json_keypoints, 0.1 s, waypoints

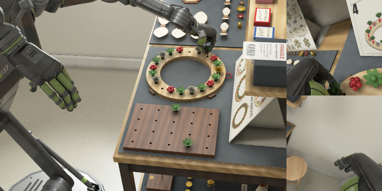R 446 -228 499, 0 0 -100, 100 0 0, 96, tips 15 -12 123, 21 106 124, 4 106 125, -13 107 122, -28 104 102. L 529 572 57, 3 4 -100, -52 -86 -5, 6, tips 16 -30 124, 16 -58 125, 7 -45 63, -10 -43 56, -22 -42 51. Base. Camera 1036 -837 1217, -37 63 -68, 90 43 -9
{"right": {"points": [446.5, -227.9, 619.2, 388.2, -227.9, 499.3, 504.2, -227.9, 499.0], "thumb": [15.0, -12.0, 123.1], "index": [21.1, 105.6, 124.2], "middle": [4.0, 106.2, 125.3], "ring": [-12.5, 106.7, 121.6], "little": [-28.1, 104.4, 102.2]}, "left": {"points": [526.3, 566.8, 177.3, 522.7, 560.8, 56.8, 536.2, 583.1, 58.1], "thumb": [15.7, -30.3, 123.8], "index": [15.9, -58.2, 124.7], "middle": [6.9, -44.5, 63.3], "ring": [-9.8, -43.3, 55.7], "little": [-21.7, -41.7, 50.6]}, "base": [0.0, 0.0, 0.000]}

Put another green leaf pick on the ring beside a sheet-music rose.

{"right": {"points": [446.4, -228.1, 619.1, 388.3, -228.0, 499.2, 504.3, -228.0, 499.1]}, "left": {"points": [525.8, 567.1, 172.8, 523.8, 564.0, 52.5, 534.2, 581.1, 53.5], "thumb": [16.9, -39.3, 121.7], "index": [16.7, -50.8, 122.5], "middle": [6.9, -44.5, 63.2], "ring": [-9.9, -43.5, 55.5], "little": [-21.4, -41.7, 50.6]}, "base": [0.1, 0.3, 0.000]}
